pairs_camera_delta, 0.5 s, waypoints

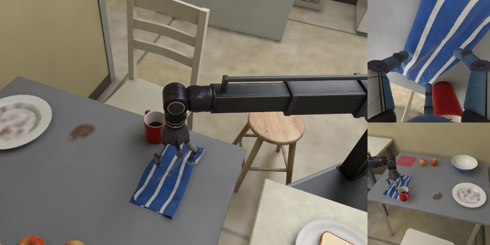R -29 105 1057, -3 68 73, -94 -27 22, 105, tips 0 -54 147, 55 31 147, -55 32 147. Camera 897, 5 -68 -73

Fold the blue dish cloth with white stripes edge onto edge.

position x=-2 y=+22 z=+24 thumb thumb_x=+0 thumb_y=+0 thumb_z=+0 index index_x=+0 index_y=+0 index_z=+0 middle middle_x=+0 middle_y=+0 middle_z=+0
